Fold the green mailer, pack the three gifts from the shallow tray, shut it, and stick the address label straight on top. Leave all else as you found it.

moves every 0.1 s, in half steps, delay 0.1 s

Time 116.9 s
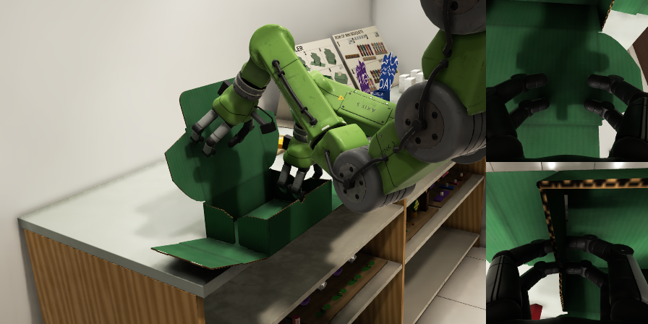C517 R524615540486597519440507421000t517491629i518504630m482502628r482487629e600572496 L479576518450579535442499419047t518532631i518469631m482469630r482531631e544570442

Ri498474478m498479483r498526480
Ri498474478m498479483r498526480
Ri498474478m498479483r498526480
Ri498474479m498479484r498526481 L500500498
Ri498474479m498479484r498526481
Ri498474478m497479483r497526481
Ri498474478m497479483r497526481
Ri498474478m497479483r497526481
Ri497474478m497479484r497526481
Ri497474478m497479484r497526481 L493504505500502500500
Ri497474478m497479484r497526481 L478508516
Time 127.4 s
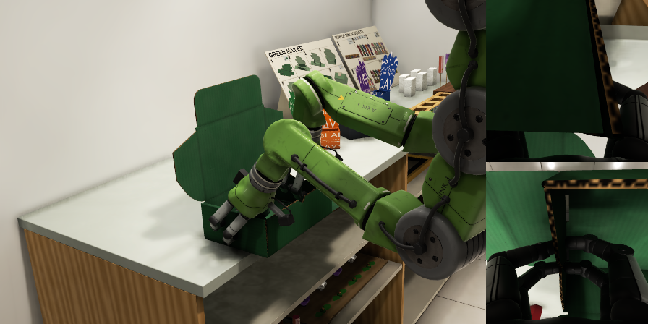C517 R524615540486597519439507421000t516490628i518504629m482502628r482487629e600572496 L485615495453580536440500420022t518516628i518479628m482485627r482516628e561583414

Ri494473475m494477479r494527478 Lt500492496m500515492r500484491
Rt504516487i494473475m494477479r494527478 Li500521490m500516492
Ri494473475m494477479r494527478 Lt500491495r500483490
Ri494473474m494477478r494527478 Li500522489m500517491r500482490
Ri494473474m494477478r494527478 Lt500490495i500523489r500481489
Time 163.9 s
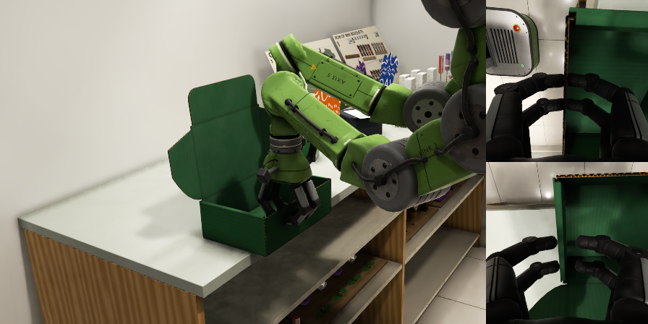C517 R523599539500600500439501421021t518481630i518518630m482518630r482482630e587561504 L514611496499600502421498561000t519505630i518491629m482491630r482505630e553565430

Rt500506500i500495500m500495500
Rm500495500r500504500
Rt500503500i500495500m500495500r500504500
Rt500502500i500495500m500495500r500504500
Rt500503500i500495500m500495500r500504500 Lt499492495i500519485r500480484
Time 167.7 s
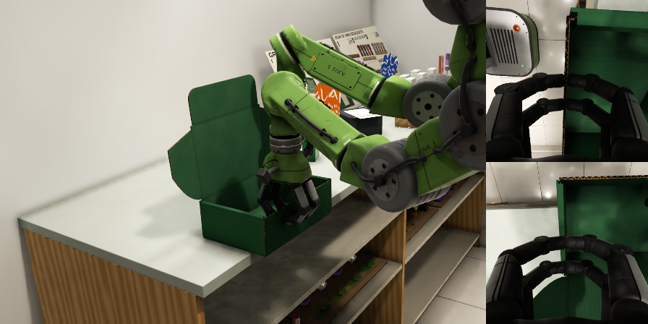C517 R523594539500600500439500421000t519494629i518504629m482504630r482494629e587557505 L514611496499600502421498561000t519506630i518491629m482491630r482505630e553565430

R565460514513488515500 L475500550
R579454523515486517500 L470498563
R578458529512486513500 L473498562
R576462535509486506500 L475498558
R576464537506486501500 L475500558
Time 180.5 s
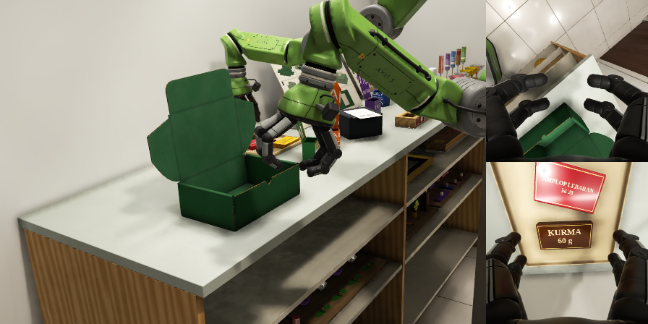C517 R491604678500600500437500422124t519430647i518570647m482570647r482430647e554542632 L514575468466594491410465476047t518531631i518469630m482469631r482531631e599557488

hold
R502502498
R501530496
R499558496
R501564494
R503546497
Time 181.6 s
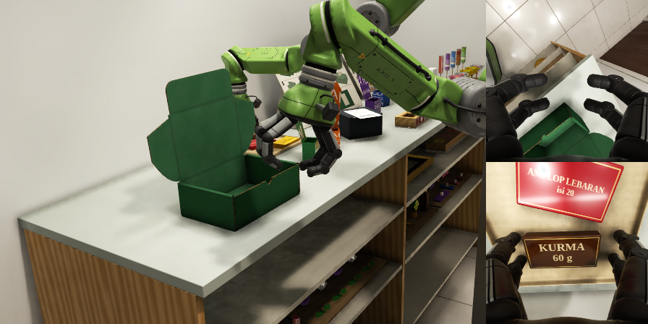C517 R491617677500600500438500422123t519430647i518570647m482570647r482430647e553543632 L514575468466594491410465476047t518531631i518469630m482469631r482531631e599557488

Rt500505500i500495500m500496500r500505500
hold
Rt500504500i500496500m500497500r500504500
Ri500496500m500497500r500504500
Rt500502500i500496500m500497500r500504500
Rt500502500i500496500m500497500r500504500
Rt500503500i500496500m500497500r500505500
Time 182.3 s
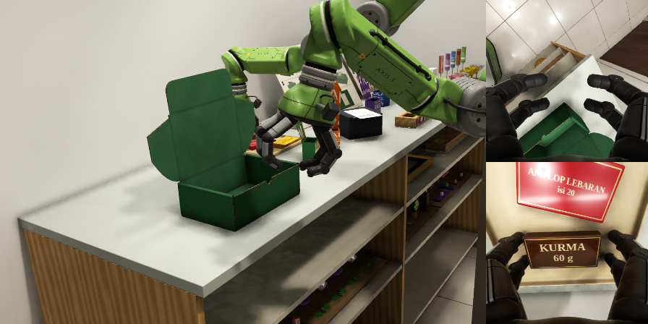C517 R491617677500600500438500422108t519437647i518561647m482563647r482438647e553543632 L514575468466594491410465476047t518531631i518469630m482469631r482531631e599557488

Rt500503500i500496500m500497500r500505500
Rt500503500i500496500m500497499r500505500
R503494497t500503500i500496500m500497499r500505500
R502478498t500503500i500496500m500496500r500505500
R502458500t500503500i500501500m500495500r500501500
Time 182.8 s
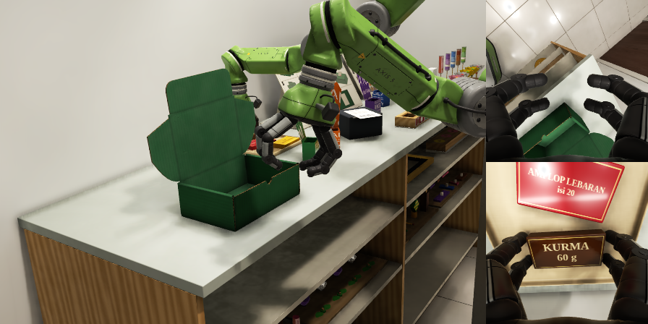C517 R491617677500600500438500422099t519442647i518556647m482558646r482443646e553544632 L514575468466594491410465476047t518531631i518469630m482469631r482531631e599557488

R502434502t500499500i500499500m500498500r500502500
R504424501t500506501i500488501m500488501r500513501
R504446501t500514501i500477500m500477501r500524500
R504478499t500520500i500471499m500471500r500531499
hold
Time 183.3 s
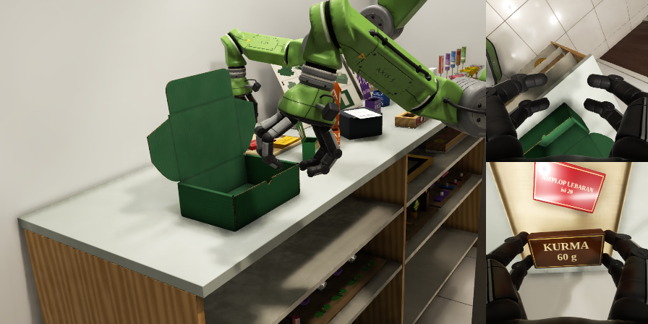C517 R491604678499600500438500422095t519443647i518554647m482555647r482445646e554542632 L514575468466594491410465476047t518531631i518469630m482469631r482531631e599557488

Rt500518500
R503490497m500472499
R506458481
R510422463
R512404452
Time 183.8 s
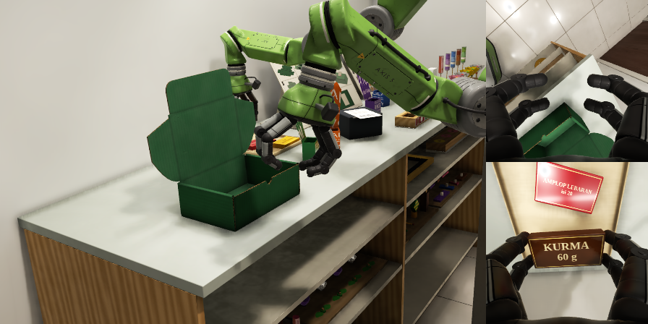C517 R491598676499600500438500422094t519444647i518554647m482556647r482445647e555543630 L514575468466594491410465476047t518531631i518469630m482469631r482531631e599557488

R513402448500500498500
R514400446
R514400444
R516404442498500500500
R518410436497500503500
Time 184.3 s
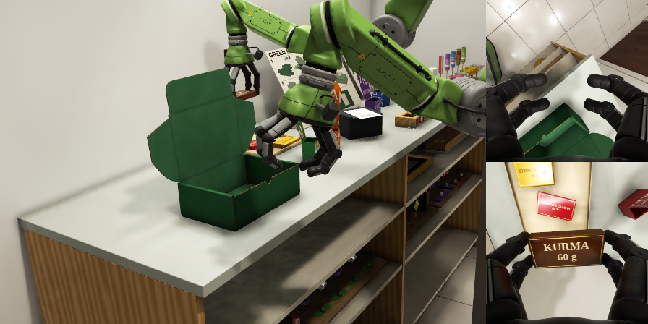C517 R494573662499600501438500422094t519444647i518554647m482556647r482445647e557535623 L514575468466594491410465476047t518531631i518469630m482469631r482531631e599557488

R516424424498500508500
R516442407499500512500
R516460395501500515500
R516474389500500518500
R514482388500500518500
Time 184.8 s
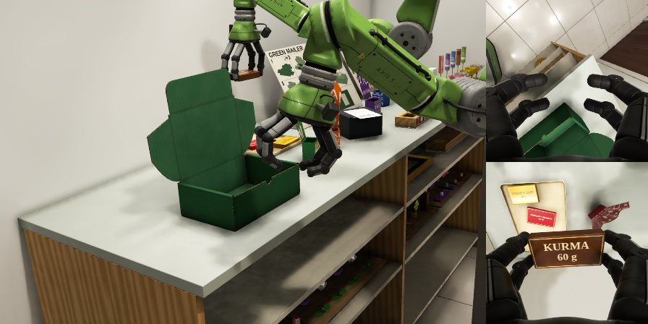C517 R497558640488599502438494422094t519444647i518554647m482556647r482445647e568534609 L514575468466594491410465476047t518531631i518469630m482469631r482531631e599557488

R514484386500500518500
R514484384500498520500
R516488385500498520500
R528500387498500520500
R539514394495500522500
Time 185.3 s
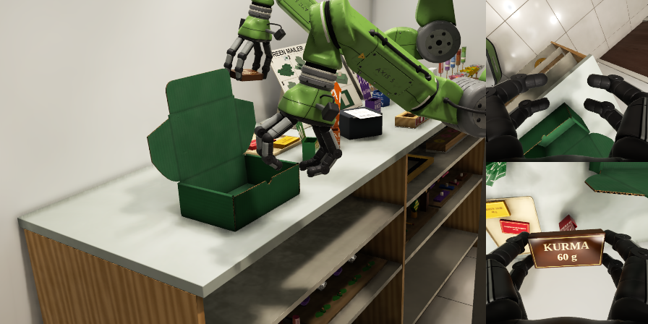C517 R500555611469595504440484421094t519444647i518554647m482556647r482445647e579546596 L514575468466594491410465476047t518531631i518469630m482469631r482531631e599557488

R551528407493498521500
R555536414492498517500
R549542414492498510500
R535546411493498505500
R507550409495498493500
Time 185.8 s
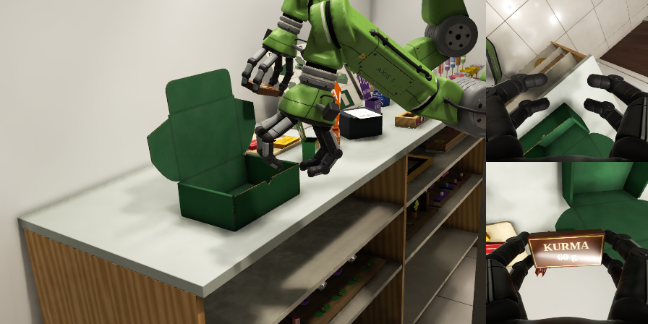C517 R511563587455589499444471422094t519444647i518554647m482555647r482445647e593564590 L514575468466594491410465476047t518531631i518469630m482469631r482531631e599557488

R480550410497498483500
R460546410499498475500
R454542410500500473500
R454540410500500473500
R455540413502500474500
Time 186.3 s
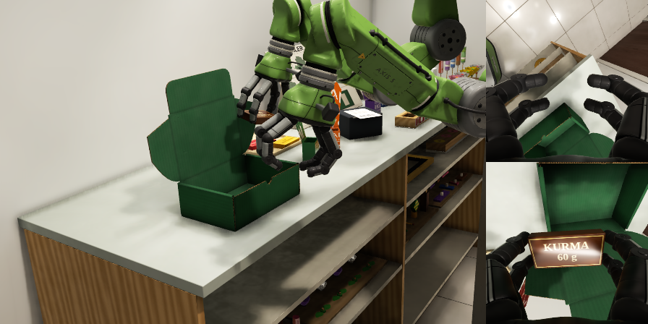C517 R504576564471596499440481422094t519444647i518554647m482555647r482445647e579561581 L514575468466594491410465476047t518531631i518469630m482469631r482531631e599557488

R451540414502498474500
R445542415500498473500
R448550419499500475500
R458560430500500480500
R474578458501500488500
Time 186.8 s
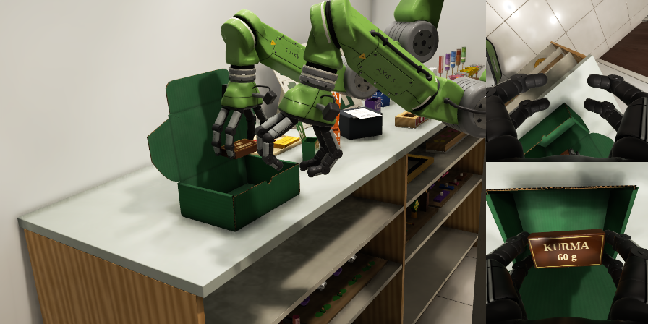C517 R491588542496600501438498422094t519444647i518554647m482556647r482445647e558554569 L514575468466594491410465476047t518531631i518469630m482469631r482531631e599557488

R485594483499500496500
R491602502
R490598508
R492578509
R494552507
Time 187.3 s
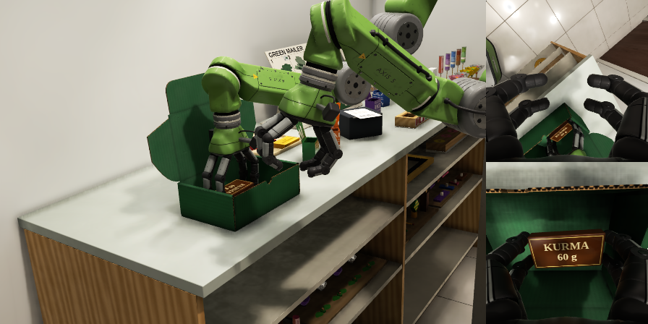C517 R487613538501600501438502422094t519444647i518554647m482556647r482445647e556558568 L514575468466594491410465476047t518531631i518469630m482469631r482531631e599557488

R499524506
R502506502
hold
hold
Rt500513500i500479500m500479500r500522500
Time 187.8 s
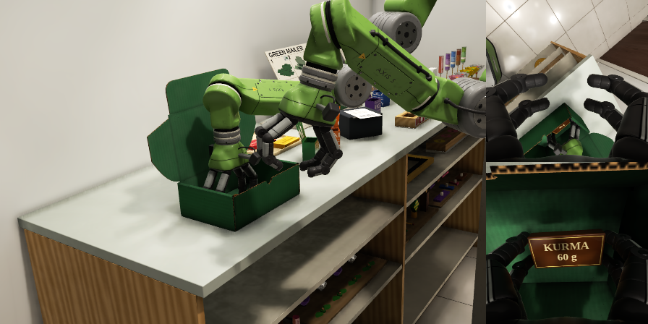C517 R486617539500600500438500422094t519444647i518554647m482556647r482445647e557559569 L514575468466594491410465476047t518531631i518469630m482469631r482531631e599557488

Rt500504501i500493501m500493501r500508501
Rt500499500i500501500m500501500r500499500
Rt500499500i500501500m500501500r500499500
Rt500499500i500502500m500502500r500499500
Rt500498500i500502500m500502500r500498500
Rt500495500i500505500m500505500r500494500
Rt500494500i500507500m500506500r500493500
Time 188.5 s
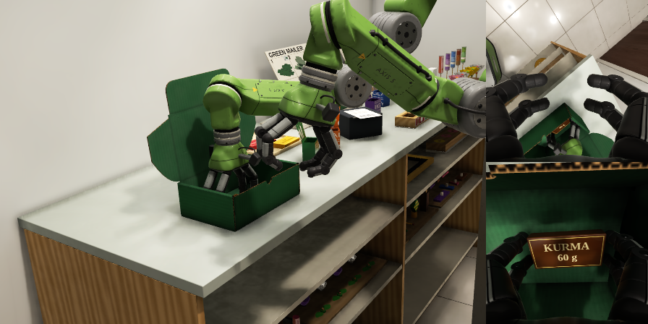C517 R486617539500600501438500422103t519440647i518558647m482560647r482441647e557559569 L514575468466594491410465476047t518531631i518469630m482469631r482531631e599557488

Rm500504500
Rm500502500
Rm500502500
Rm500501500
Rt500501500
hold
R502490500
R505450497
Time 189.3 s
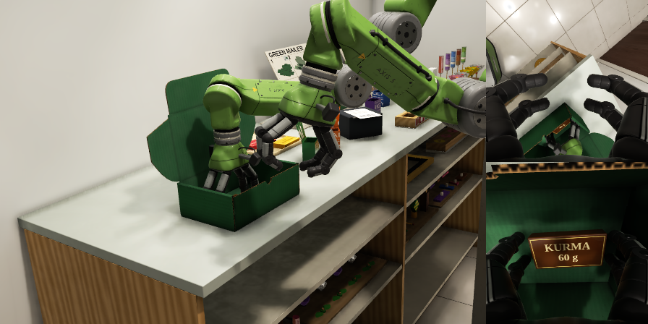C517 R486617539500600501438500422112t519436647i518564647m482564647r482436647e557559569 L514575468466594491410465476047t518531631i518469630m482469631r482531631e599557488

R509406496
R515382499
R521384509500500502500
R534406534500500508500
R548428563501500516500
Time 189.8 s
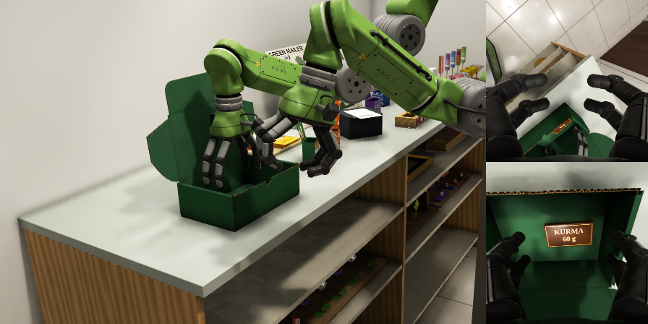C517 R489593539497600500438498422112t519436647i518564647m482564647r482436647e559556569 L514575468466594492410465476047t518531631i518469630m482469631r482531631e599557488

R556444584500500520500
R556450592500502520500
R555454596500502520500
R553454595501502523500
R551454597501502523500
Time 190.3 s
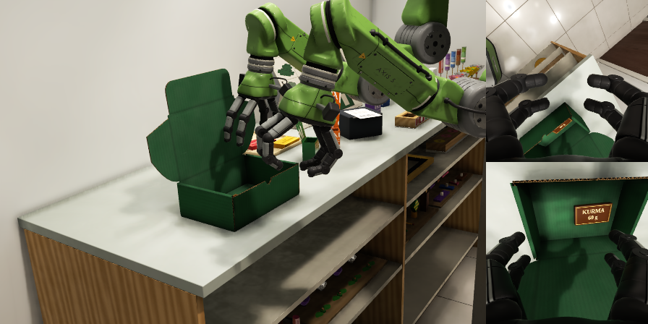C517 R503580561478597498439485422112t519436647i518564647m482564647r482436647e579562582 L514575468466594491410465476047t518531631i518469630m482469631r482531631e599557488

R548454600501502523500
R541454603502502521500
R533452603501502516500
R513452603502506511500
R493454601502510502500
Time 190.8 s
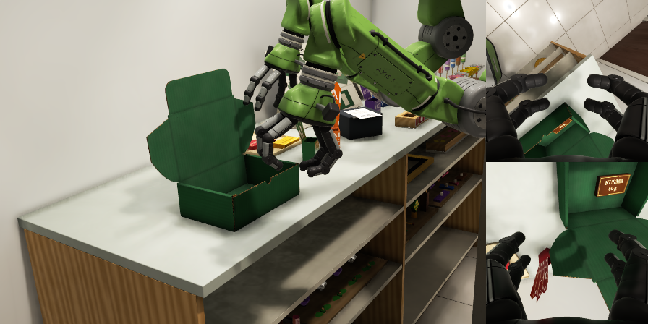C517 R513567586460591498442473423112t519436647i518564647m482564647r482436647e592564591 L514575468466594492410465476047t518531631i518469630m482469631r482531631e599557488

R468460600501512494500
R454464599503512488500
R460472602505512487500
R477480608506512489500
R505490611508510493500
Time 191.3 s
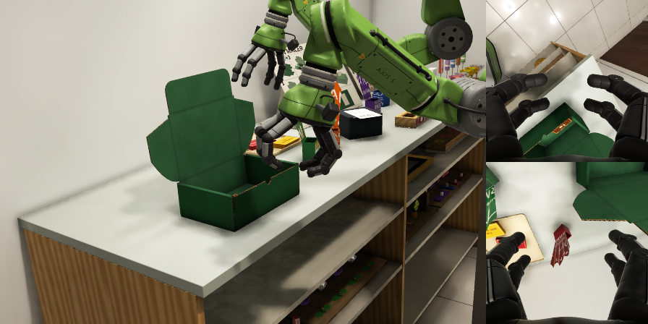C517 R504559612467594503433479429112t519436647i518564647m482564647r482436647e581549599 L514575468466594491410465476047t518531631i518469630m482469631r482531631e599557488

R527498614507508495500
R535512612507508495500
R533526605508506493500
R521546594503506488500
R509566584497506483500
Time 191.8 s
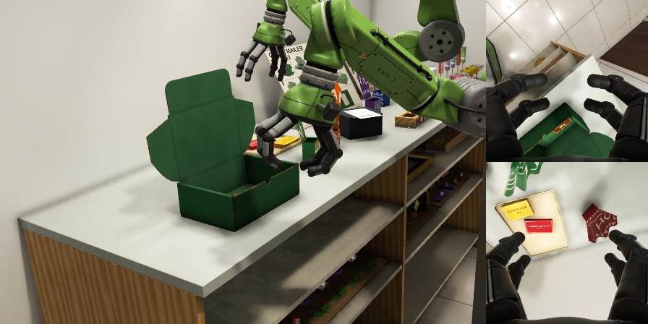C517 R511562641473596509427486433112t519436647i518564647m482564647r482436647e581549607 L514575468466594491410465476047t518531631i518469630m482469631r482531631e599557488

R495586571494506480500
R486598556490504478500
R480602547489504477500
R479600542487504477500
R479600542487504477500
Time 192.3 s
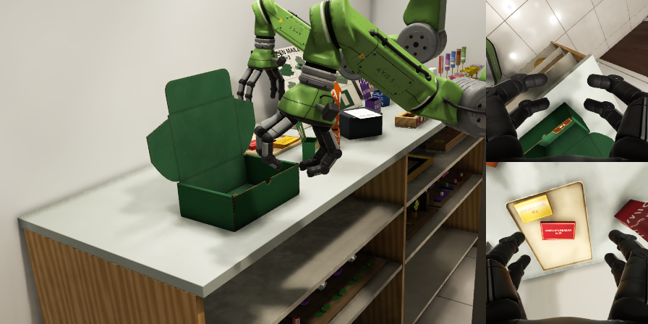C517 R508586657493600501423495437112t519436647i518564647m482564647r482436647e570552618 L514575468466594491410465476047t518531631i518469630m482469631r482531631e599557488

R483594541488504479500
R490560527494502489500
Re492460507
Re503462497
Re503460497
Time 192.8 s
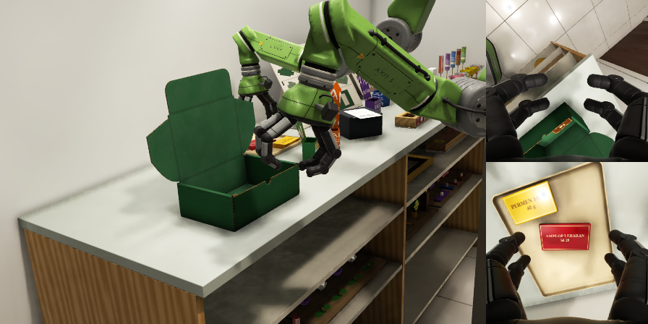C517 R505602664506600493421500438112t519436647i518564647m482564647r482436647e564552624 L514575468466594491410465476047t518531631i518469630m482469631r482531631e599557488

Re500458498
hold
R500500500
R498500500
Re498456500
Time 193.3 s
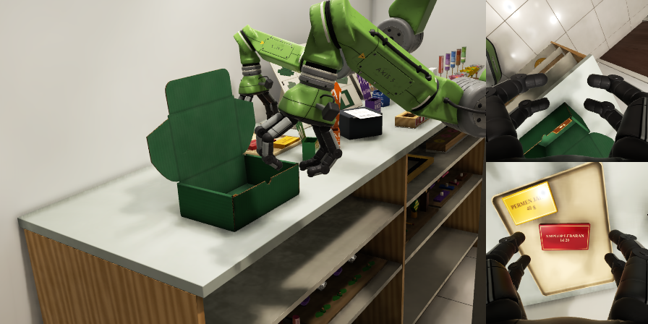C517 R505602664505600493421500438112t519436647i518564647m482564647r482436647e564552624 L514575468466594491410465476047t518531631i518469630m482469631r482531631e599557488

R502498498
hold
hold
hold
hold
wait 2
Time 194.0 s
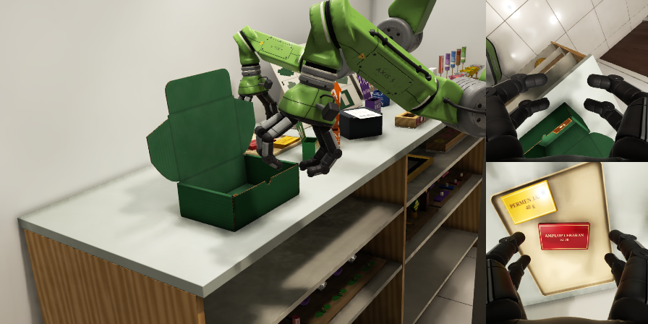C517 R505602664505600494421500438112t519436647i518564647m482564647r482436647e564552624 L514575468466594491410465476047t518531631i518469630m482469631r482531631e599557488

hold
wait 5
R500518498500502500500t500495500i500505500m500505500r500495500
R498536500
R498546502r500496500
R497540503
